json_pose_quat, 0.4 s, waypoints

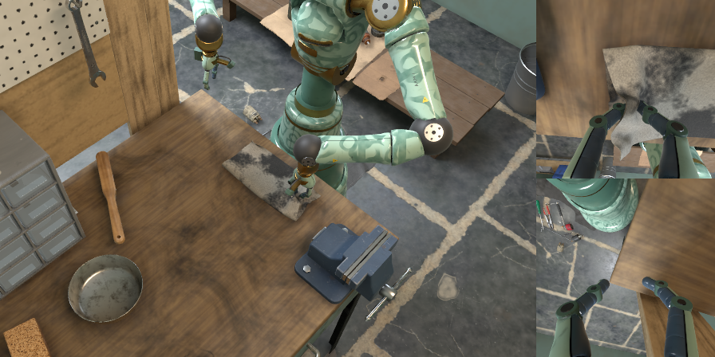R 225 -190 895, 0 0 -100, 91 42 0, 32, tips 0 -22 96, 0 22 97. L 307 204 852, 0 1 -100, 3 -100 -1, 0, tips 0 14 96, 0 6 94. Camera 919 584 1904, -46 -36 -81, -68 73 6
{"right": {"position": [0.225, -0.190, 0.895], "rotation": [0.001, -0.537, -0.844, 0.000], "gripper": 0.032, "thumb": [0.000, -0.022, 0.096], "index": [0.000, 0.022, 0.097]}, "left": {"position": [0.307, 0.204, 0.852], "rotation": [0.007, -1.000, -0.017, 0.001], "gripper": 0.000, "thumb": [0.000, 0.014, 0.096], "index": [0.000, 0.006, 0.094]}}

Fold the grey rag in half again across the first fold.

{"right": {"gripper": 0.033}, "left": {"position": [0.307, 0.212, 0.836], "rotation": [0.002, -1.000, -0.017, 0.003], "thumb": [0.000, -0.002, 0.089], "index": [0.000, 0.022, 0.081]}}
